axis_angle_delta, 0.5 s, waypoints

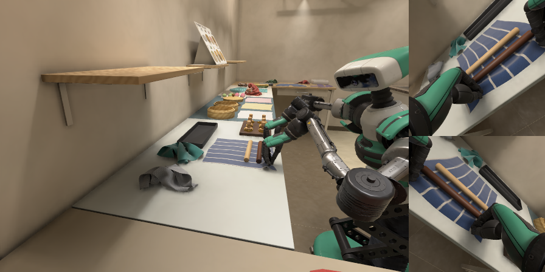R 507 -102 16, 5 1 -100, 99 11 5, 0, tips 14 41 126, 21 50 125, 5 47 126, -12 47 121, -28 49 109. L 509 97 16, 5 -1 -100, -99 11 -5, 0, tips 14 -41 126, 21 -48 125, 3 -47 126, -13 -47 122, -27 -49 110. Base. Camera 552 956 406, 24 -91 -33, -97 -26 0

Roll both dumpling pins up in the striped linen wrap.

right position: 0.2 -0.2 0.5; rotation: -0.20 0.75 -0.64 0.8; thumb: 0.1 1.2 -0.4; index: -0.1 -0.6 -0.2; middle: 0.0 -0.2 -0.1; ring: 0.0 0.0 0.1; little: 0.0 0.1 0.0
left position: 0.1 0.2 0.7; rotation: -0.15 0.73 0.67 0.8; thumb: 0.2 -1.2 -0.4; index: -0.1 0.5 -0.2; middle: 0.1 0.3 -0.1; ring: 0.0 0.0 0.0; little: 0.0 0.0 0.0
